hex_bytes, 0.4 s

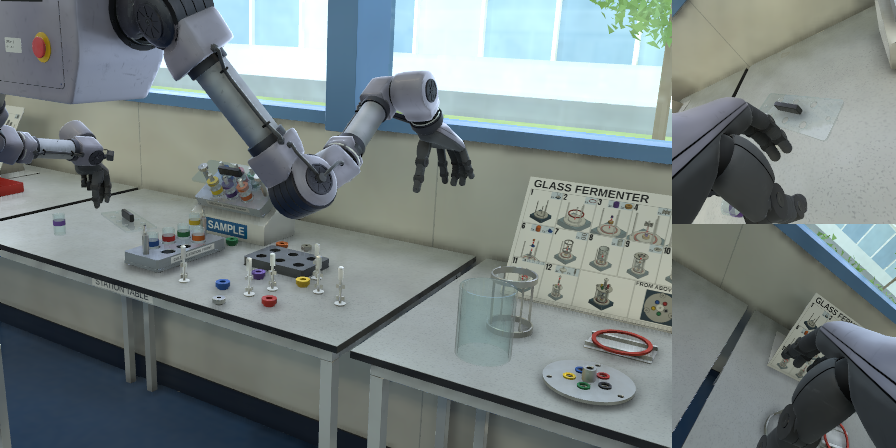R 212 322 1477, 0 100 0, 68 0 74, 96, tips 15 -12 123, 26 105 124, 5 106 125, -16 106 122, -40 102 103. L -649 509 1988, 1 100 0, 0 0 -100, 46, tips 14 -16 124, 23 -77 125, 5 -77 125, -11 -40 66, -27 -38 59. Base. Camera 1425, 1 27 96, 100 -3 0

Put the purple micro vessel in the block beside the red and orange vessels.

80080080080080080000080080080080080080080080080080080080080080080038A6B68B07F27E7806857800800800800800800800800800800800800800800800800800800
